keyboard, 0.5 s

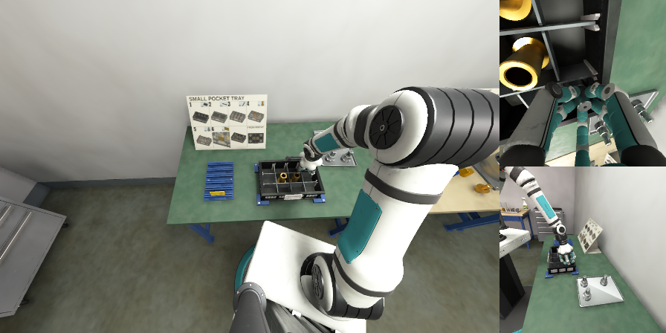R 300 725 462, 21 94 26, 81 -32 49, 23, tips 0 -21 147, 19 -6 147, 12 16 147, -12 15 147, -18 -6 146. Base. Camera 799, 0 85 53, 100 0 0

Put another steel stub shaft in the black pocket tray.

> r20 w1 z17 thumb 0 -9 0 index 10 -3 0 middle 6 8 0 ring -5 8 0 little -8 -2 0
